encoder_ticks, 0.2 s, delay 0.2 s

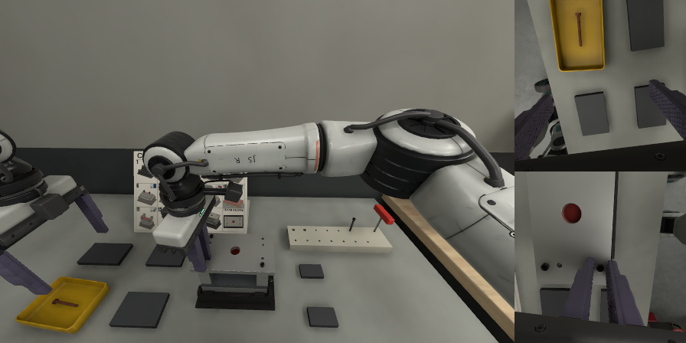R joints 106 -8 -97 79 -72 84 4, 388 119 157, 0 0 -100, -99 16 0, 17. L joints 102 77 -90 109 -83 101 -60, 395 397 177, 0 0 -100, 100 -4 0, 128. Torso joints 394. Base. Camera 160 -1 527, 86 -1 -51, -1 -100 0
3256,1955,942,2943,1224,3005,2097,17,3214,2929,1027,3293,1101,3192,1369,128,394,0,0,2048

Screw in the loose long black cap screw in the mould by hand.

3256,1955,942,2943,1224,3005,2096,0,3214,2929,1027,3292,1101,3192,1369,128,394,0,0,2048
